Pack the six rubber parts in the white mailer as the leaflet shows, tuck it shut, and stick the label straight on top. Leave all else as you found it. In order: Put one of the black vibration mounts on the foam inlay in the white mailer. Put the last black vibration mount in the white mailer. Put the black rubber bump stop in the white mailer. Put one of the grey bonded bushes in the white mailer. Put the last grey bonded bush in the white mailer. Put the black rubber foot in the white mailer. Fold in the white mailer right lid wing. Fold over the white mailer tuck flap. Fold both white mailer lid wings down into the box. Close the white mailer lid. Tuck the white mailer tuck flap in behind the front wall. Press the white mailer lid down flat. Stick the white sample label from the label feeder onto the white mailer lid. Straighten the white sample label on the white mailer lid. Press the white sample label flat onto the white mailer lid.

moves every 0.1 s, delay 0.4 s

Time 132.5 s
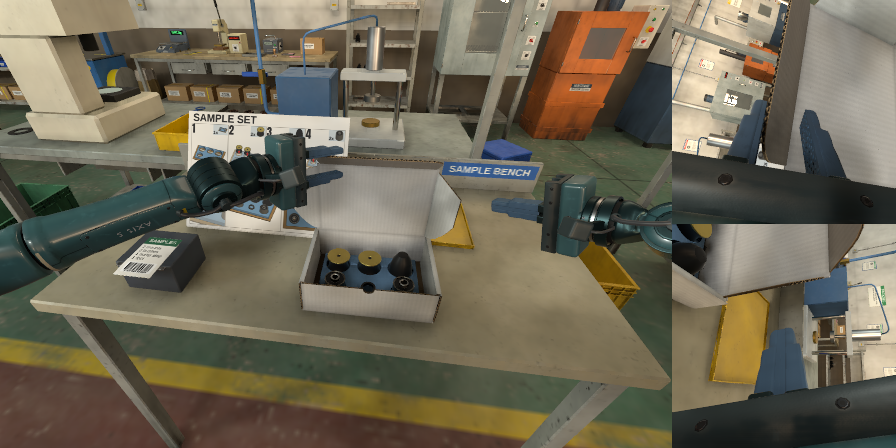C536 R570571366442530576481405524000e630555255 L503557380579512560498599484032e399558303 E507536

L477503491500501503500
L475508496501502505500
L476512502501501506500e486477490
L477513505501500507500
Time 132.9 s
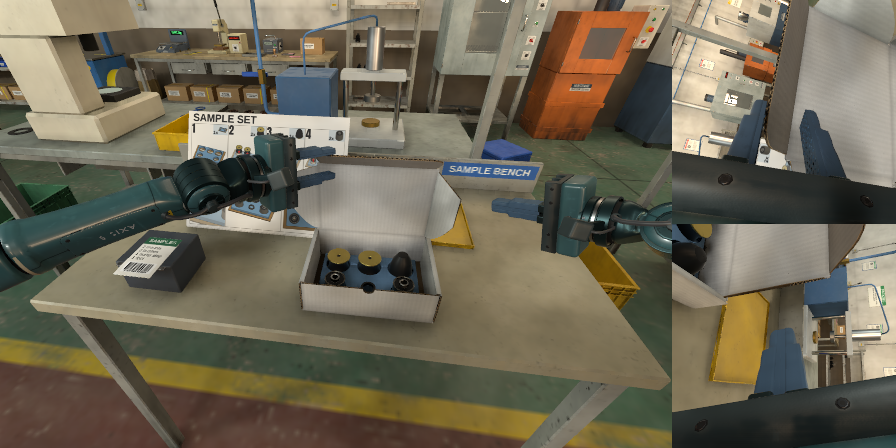C536 R570571366442530576481405524000e630555255 L497556376579512560497599484032e393556299 E507536

L478514507500501507500
L477513510501502507500
L478515513500502506500
L480515518499501505500
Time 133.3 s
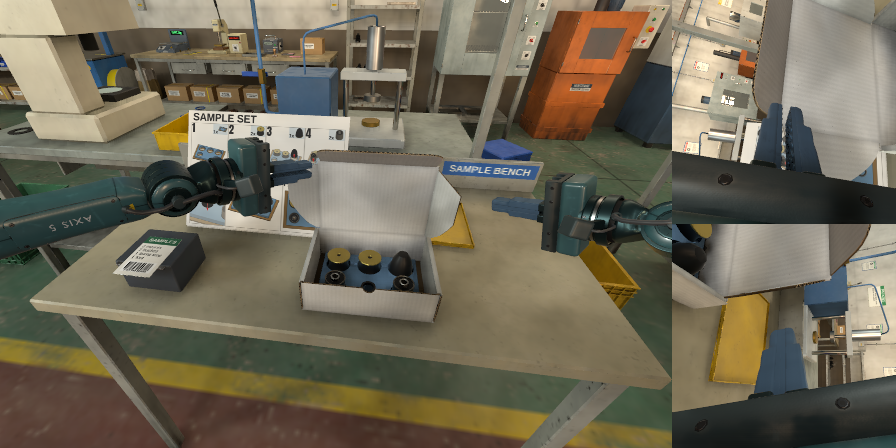C536 R569570366442530576481405524000e630555255 L487559376579518559489598485000e387547294 E507536

L482514522498500503500
L483513523498500503500
L485512522498500503500
L488512521
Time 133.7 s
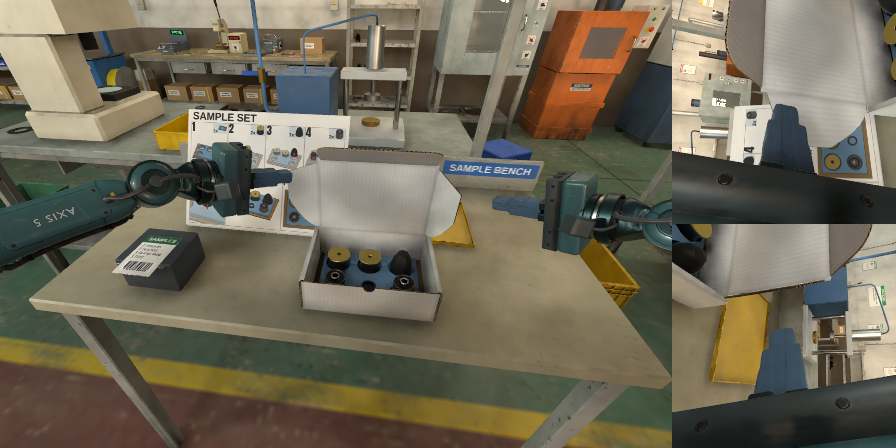C536 R570570366442530576481405524000e630555255 L478565382578525557480597485000e387554292 E507536

L494511517499500501500
L499507512499499501500
L502503507
hold
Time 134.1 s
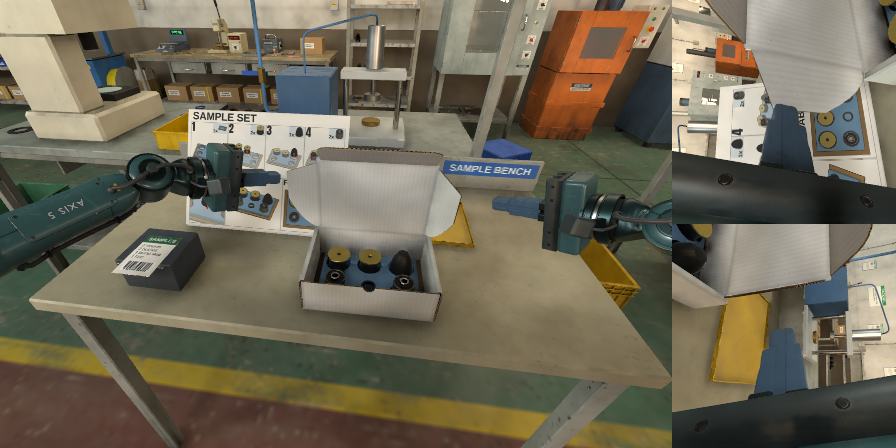C536 R570570366442530576481405524000e630555255 L472570391577529556477596482000e390559295 E507536

hold
hold
R494502506 L502499503500500501500
R487505512500499501500 L505498507
